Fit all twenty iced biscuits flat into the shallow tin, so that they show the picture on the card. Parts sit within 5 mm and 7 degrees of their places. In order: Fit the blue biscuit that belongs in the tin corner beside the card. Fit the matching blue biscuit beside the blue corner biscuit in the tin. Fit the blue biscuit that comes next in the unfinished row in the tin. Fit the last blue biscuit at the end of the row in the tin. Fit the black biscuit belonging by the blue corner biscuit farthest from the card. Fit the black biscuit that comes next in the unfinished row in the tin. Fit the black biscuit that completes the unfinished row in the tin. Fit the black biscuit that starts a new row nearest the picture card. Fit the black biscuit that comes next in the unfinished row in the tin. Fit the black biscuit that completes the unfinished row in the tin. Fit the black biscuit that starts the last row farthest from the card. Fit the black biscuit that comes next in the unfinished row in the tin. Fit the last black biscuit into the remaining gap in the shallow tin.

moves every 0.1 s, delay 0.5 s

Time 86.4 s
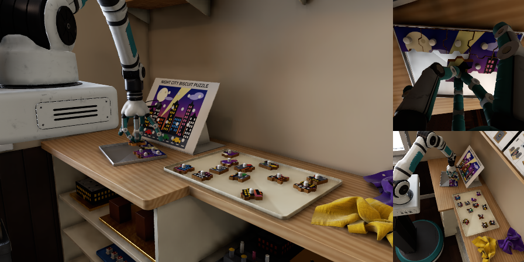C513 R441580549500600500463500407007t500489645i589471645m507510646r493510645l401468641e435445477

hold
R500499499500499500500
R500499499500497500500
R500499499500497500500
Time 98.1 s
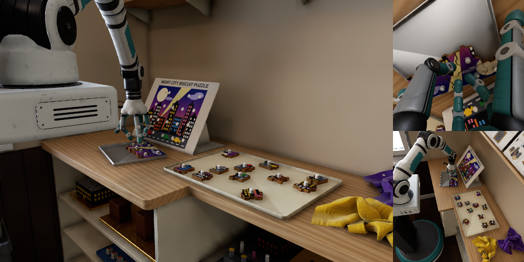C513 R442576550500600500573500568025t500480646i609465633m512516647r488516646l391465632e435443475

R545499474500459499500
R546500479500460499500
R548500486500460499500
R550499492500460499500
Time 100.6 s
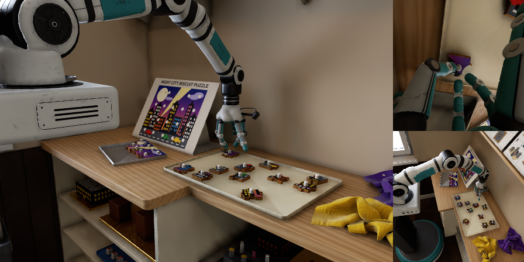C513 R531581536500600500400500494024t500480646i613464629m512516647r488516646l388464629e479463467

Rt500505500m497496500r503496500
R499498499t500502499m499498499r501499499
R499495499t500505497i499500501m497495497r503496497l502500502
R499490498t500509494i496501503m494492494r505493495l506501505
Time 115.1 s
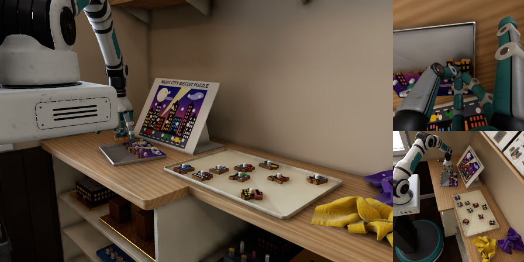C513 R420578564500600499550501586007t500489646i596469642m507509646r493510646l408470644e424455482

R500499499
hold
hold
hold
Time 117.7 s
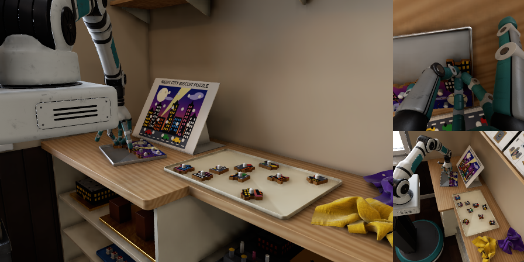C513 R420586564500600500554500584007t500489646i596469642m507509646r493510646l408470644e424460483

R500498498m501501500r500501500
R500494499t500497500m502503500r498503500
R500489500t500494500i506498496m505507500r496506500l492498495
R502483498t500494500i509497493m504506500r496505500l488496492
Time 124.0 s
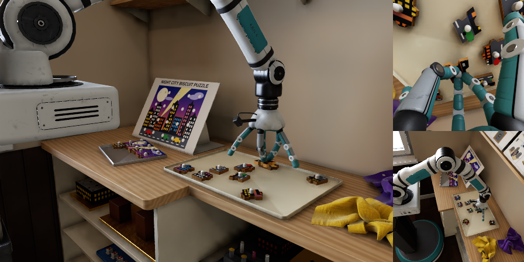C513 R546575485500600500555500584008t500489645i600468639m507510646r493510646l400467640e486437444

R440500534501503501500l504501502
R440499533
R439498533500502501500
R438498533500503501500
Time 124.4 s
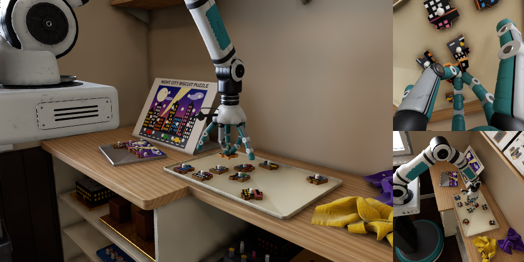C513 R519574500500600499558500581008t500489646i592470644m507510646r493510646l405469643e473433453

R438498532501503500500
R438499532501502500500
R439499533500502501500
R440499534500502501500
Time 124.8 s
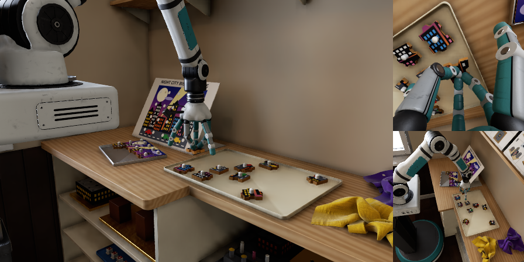C513 R492575516500600500561500579007t500489645i590471645m507510646r493510645l410470645e460432461

R441499535501502501500
R441499534501503501500
R443499532
R451503527501502500500
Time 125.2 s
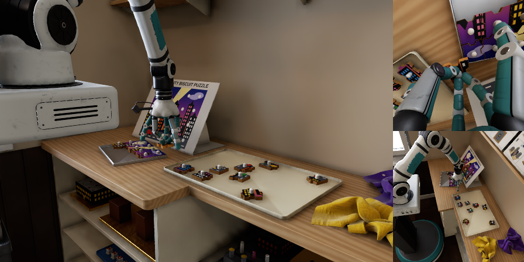C513 R464574530501600500564500577007t500489645i590471645m507510646r493510645l410470645e445434468

R462508520
R477512511
R490513505
R498511501
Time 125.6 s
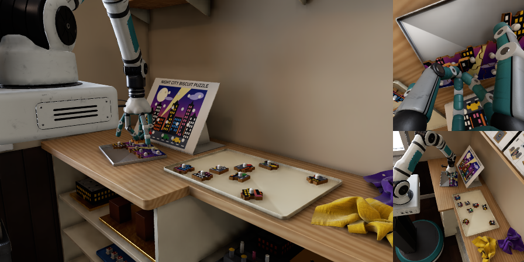C513 R438574546500600499567500574007t500489645i590471645m507510646r493510645l410470645e432440474

R500508499500500501500
R500503499
hold
hold
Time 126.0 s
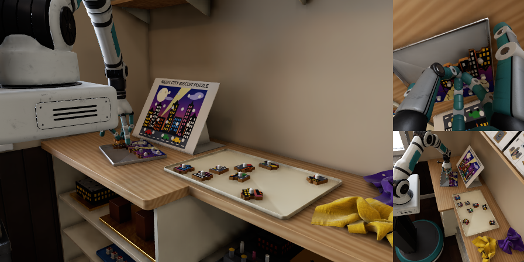C513 R423580554500600500568500573007t500489645i590471645m507510646r493510645l410470645e426447478

hold
hold
R501499499
hold
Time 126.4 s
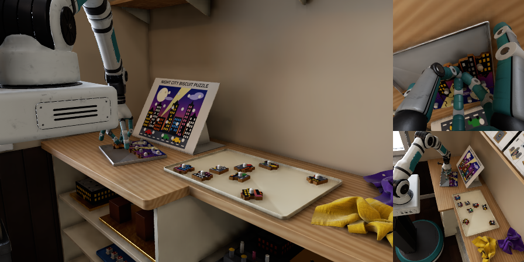C513 R423582554500600500568501573007t500489645i590471645m507510646r493510645l410470645e426449479

hold
R500498498
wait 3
R500499498500501500500
R500500498
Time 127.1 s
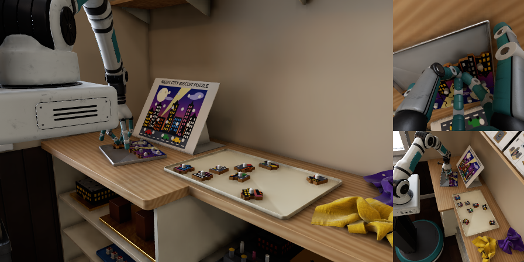C513 R424582554500600500568501573007t500489645i590471645m507510646r493510645l410470645e426449479

R500501498
R500503498
R500504499
R500504499r505495496l501501500
R501504499
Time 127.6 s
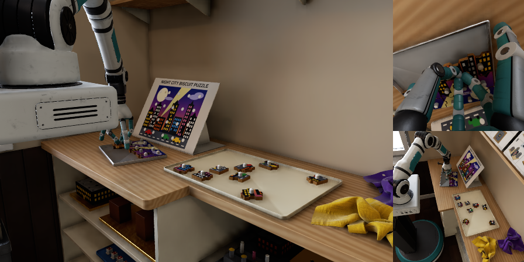C513 R424582553500600499569501573007t500489645i590471645m507510646r493510645l410470645e426449479

R501504500501501500500
hold
hold
hold
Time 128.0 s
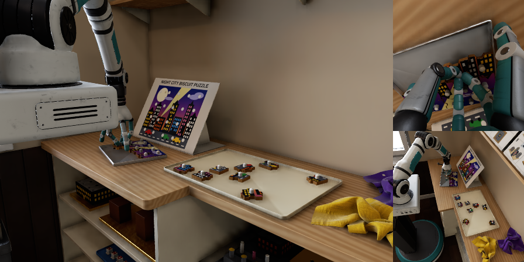C513 R424584553500600499569501573007t500489645i590471645m507510646r493510645l410470645e426451480

R499498498t500506497m495495497r503496498
Rt500501499m499499499r501499499
Rt500499500m501500500r500501500
R500500499m501500500r500501500
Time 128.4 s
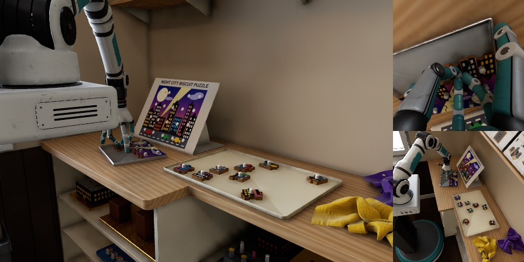C513 R424586554499600500569500572007t500489645i590471645m507510646r493510645l411471645e426451480

Rt500499500m500501500r500501500
R500498498m500501500r499501500
R500494498t500496499m502503499r498503499
R500489498t500494500i510497495m503505500r496505500l490497495
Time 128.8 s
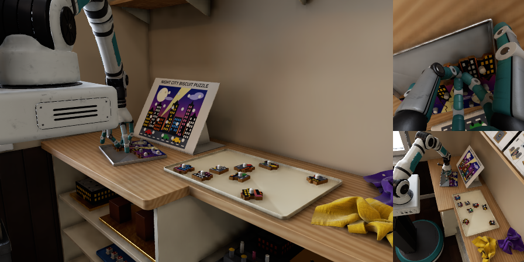C513 R424585554499600500569500572009t500488646i590471645m508510646r492510646l411471645e426451480

R501483497t500494501i514495491l487496492
R505479494t500496501i513496492l487496492
R515480485i511496492r499501501l488496491
R525482476i511496492l491497494
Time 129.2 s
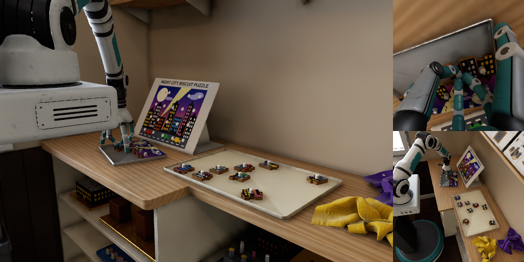C513 R424585554499600500569500572013t500486646i590471645m509512646r492512646l411471645e426451480

R535487464500499500500i508497493l493498495
R543492454l495498496
R547496450499499500500i502499498l496499497
R549498450499498499500i503499497l497499497
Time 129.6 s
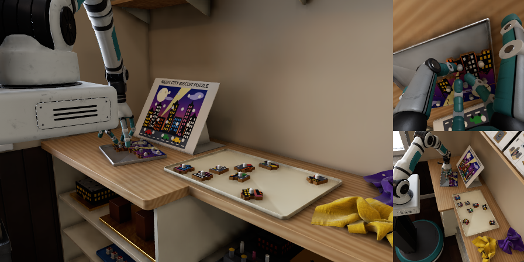C513 R426578552500600500569500572023t500480646i603467637m511516646r488516646l398467638e428444476

R549499452
R549499452500499500500
R549499452500499500500
R549499451499499499500
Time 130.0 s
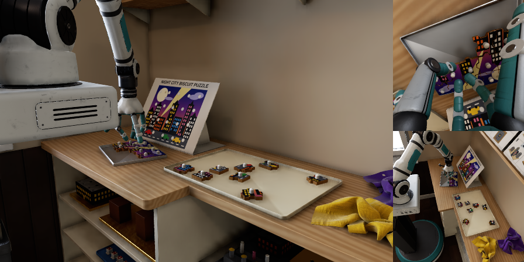C513 R442574536499600501569500573024t500480646i610464632m512516647r488516647l390464631e437432468

R549499450499499499500
R549498450
R550499451500498499500
R550500452
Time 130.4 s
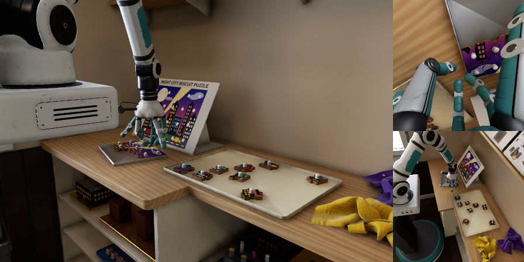C513 R465574515499600501567500574024t500480646i611464631m512516647r488516647l387464629e449425459

R550500453499499500500
R550498453499499500500
R550499452499499499500
R550500452
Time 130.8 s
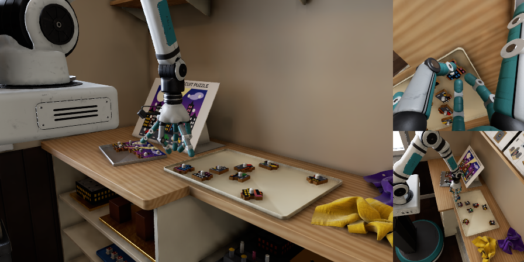C513 R487573494499600501566500575024t500480646i611464631m512516647r488516647l387464629e462422449

R549504453500499499500
R547507455
R541509462499499499500
R531510472
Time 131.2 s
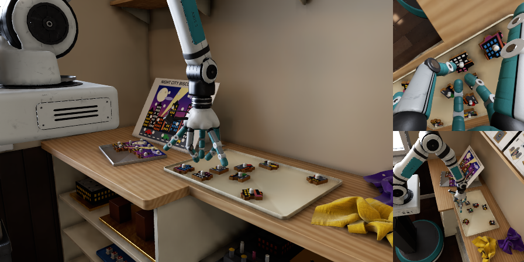C513 R509574473499600500564500577024t500480646i611464631m512516647r488516647l387464629e474422438

R519508484
R509505492
R503502497
hold
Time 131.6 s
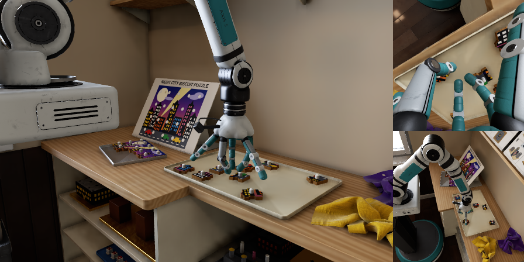C513 R530576454499600501563500578024t500480646i611464631m512516647r488516647l387464629e486426428

hold
R499499499
hold
R499500499
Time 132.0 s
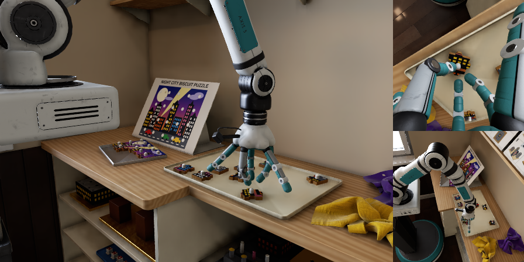C513 R537579447500600500562500578024t500480646i611464631m512516647r488516647l387464629e489429426

R498500500
hold
R499499499500499500500
R500499499
hold
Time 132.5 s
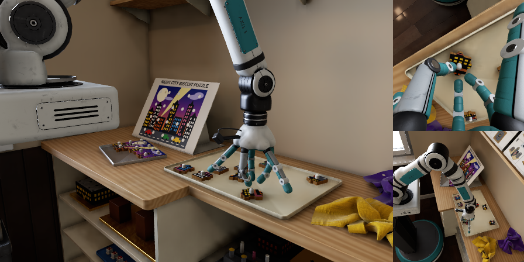C513 R537579447500600500563500578024t500480646i611464631m512516647r488516647l387464629e489429426

R499501499
R499504499
R499508499i502500498m500499500
R499512499t500504498i501500499m498497498r502497498l502500502
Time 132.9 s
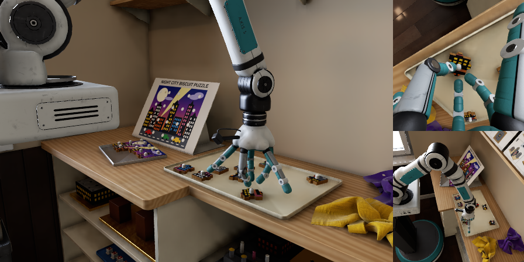C513 R537580447500600500562500579024t500480646i611464631m512516647r488516647l387464629e489429426

R499512499t500501500i502499498m499499500r501499500l500499500
R500508499t500503501m498497501r503497501
Rt500505501m498498501r502498501l499500499
R500500499t500504500m497496500r503496500
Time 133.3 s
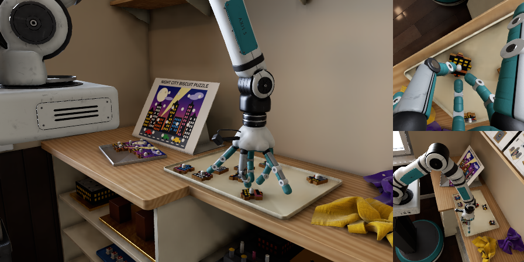C513 R537581447500600500562500579024t500480646i611464631m512516647r488516647l387464629e490430427

Rt500505500i501500499m497495500r503495500
Rt500502499m498498499r501498499l500500501
R500497499t500507497i499501501m496495497r504495497l504501503
R499492499t500511494i496501503m494492494r506492494l506502505
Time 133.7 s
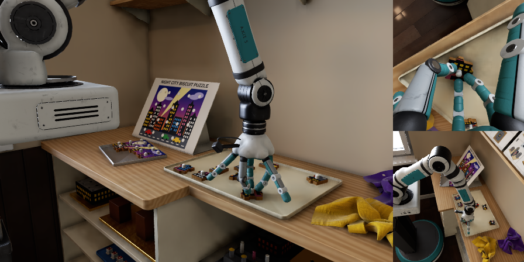C513 R537586447500600500562500579019t500483646i611464630m510514647r490514647l387463629e492433427

R498486500500499500500t500511494i494502505m494491494r506492494l508503507
R496482502500498500500i494502505l506502505
R489480509500494500500i496501503l503501503
R479480519500488500500i498501502l502501501
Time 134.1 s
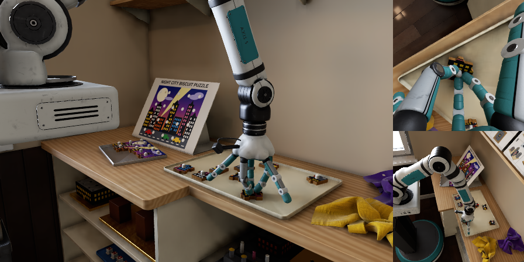C513 R537585447500600500562500579010t500487646i611464631m508511647r492511647l386463628e492433427

R468484529500482500500l502500501
R457490538500476501500i499500500r505493495l503501502
R450495544500473501500l505502503
R448498547501471500500i498501501m494492494
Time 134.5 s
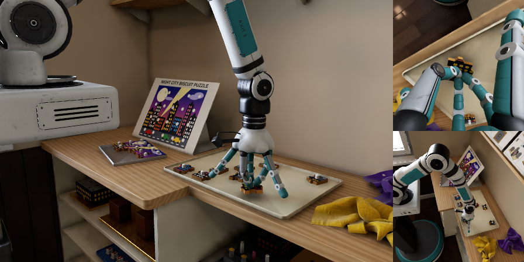C513 R536579448500600500560500580007t500489645i602467638m507510646r493510646l398467638e488428427

R447500548501471500500i495502503
R447500548500471501500i494502504l503501502
R447500548500470501500
R448499548501470501500
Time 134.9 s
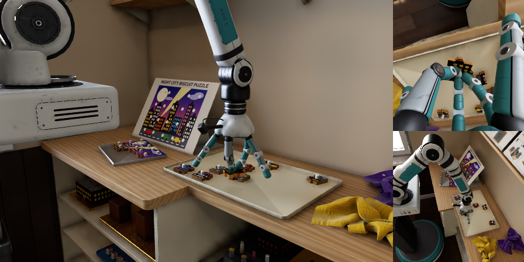C513 R520574462500600499533501594007t500489645i599468640m507510646r493510646l401468640e477422435

R449498548501471501500
R449497547501471501500
R448498546501471501500
R449499545501471501500i501500499m494492495r506493496l500500499
